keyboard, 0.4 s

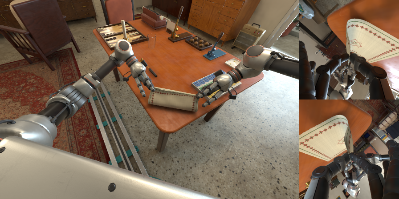R 243 440 375, -79 59 -17, -21 -52 -83, 0, tips 0 -6 145, 23 78 145, 0 6 149, -23 78 145. L 10 442 426, 60 59 -53, 21 52 83, 0, tips 0 9 146, 23 -89 140, 0 -7 149, -23 -78 145. Base. Head 14 52. Camera 536, 0 79 62, 100 0 0

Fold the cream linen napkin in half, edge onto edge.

R> d6 f6 w28 k6 j1 L> d6 f6 w28 k7 j2
